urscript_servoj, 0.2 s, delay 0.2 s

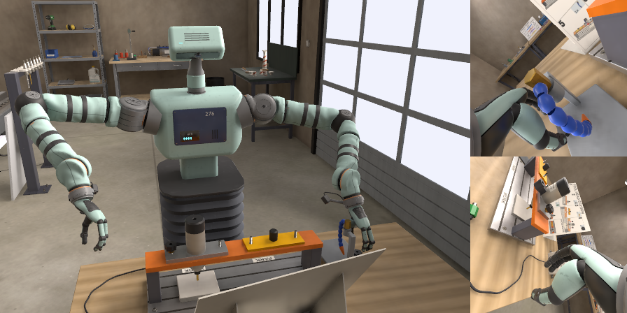R joints 82 96 -101 120 67 -27 17, 452 -350 997, 24 -24 -94, 70 71 0, 42, tips 12 12 104, 18 67 106, 4 67 105. L joints 30 81 -52 103 54 -49 76, 462 432 885, -1 0 -100, -98 -20 1, 47, tips 13 -10 104, 17 -69 105, 3 -69 105. Torso joints 312. Base. Camera 1408 -175 1561, -92 21 -34, 22 97 -1
servoj([1.4256, 1.6799, -1.7661, 2.0946, 1.1636, -0.4689, 0.3053]) # right
rq_move(122) # right
set_thumb([0.012, 0.012, 0.104]) # right
set_index([0.018, 0.067, 0.106]) # right
set_middle([0.004, 0.067, 0.105]) # right
servoj([0.5171, 1.4221, -0.9067, 1.7921, 0.9404, -0.8481, 1.3220]) # left
rq_move(108) # left
set_thumb([0.013, -0.010, 0.104]) # left
set_index([0.017, -0.069, 0.105]) # left
set_middle([0.003, -0.069, 0.105]) # left
set_torso([0.312])
set_base([0.000, 0.000, 0.0000])

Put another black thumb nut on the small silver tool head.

set_index([0.018, 0.066, 0.106]) # right
servoj([0.4837, 1.3451, -0.9141, 1.7215, 0.8543, -0.8108, 1.3237]) # left
rq_move(105) # left
set_thumb([0.013, -0.009, 0.104]) # left
set_middle([0.003, -0.070, 0.105]) # left
set_base([0.000, 0.000, 0.0001])
